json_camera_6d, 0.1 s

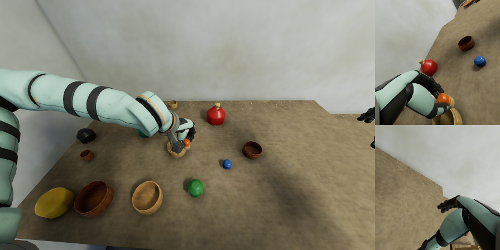R 433 12 296, 4 71 70, 56 -60 58, 81, tips 13 -10 103, 18 89 104, 3 89 105. L -4 54 425, 4 71 70, -62 57 -54, 17, tips 13 -24 104, 20 -53 105, 5 -53 105. Base. Head 12 32. Camera 435, -5 -71 -70
{"right": {"position": [0.433, 0.012, 0.296], "rotation": [-0.830, -0.367, 0.421, 0.557, -0.597, 0.578], "gripper": 0.081, "thumb": [0.013, -0.010, 0.103], "index": [0.018, 0.089, 0.104], "middle": [0.003, 0.089, 0.105]}, "left": {"position": [-0.004, 0.054, 0.425], "rotation": [0.784, 0.410, -0.467, -0.620, 0.569, -0.541], "gripper": 0.017, "thumb": [0.013, -0.024, 0.104], "index": [0.020, -0.053, 0.105], "middle": [0.005, -0.053, 0.105]}, "base": [0.000, 0.000, 0.000], "head": [0.211, 0.563]}

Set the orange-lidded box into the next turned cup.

{"right": {"position": [0.433, 0.012, 0.295], "rotation": [-0.830, -0.367, 0.421, 0.557, -0.597, 0.577], "gripper": 0.081, "thumb": [0.013, -0.010, 0.103], "index": [0.018, 0.089, 0.104], "middle": [0.003, 0.089, 0.105]}, "left": {"position": [-0.009, 0.049, 0.427], "rotation": [0.789, 0.405, -0.462, -0.613, 0.571, -0.546], "gripper": 0.002, "thumb": [0.014, -0.031, 0.103], "index": [0.019, -0.050, 0.104], "middle": [0.005, -0.049, 0.104]}, "base": [0.000, 0.000, 0.000], "head": [0.212, 0.564]}
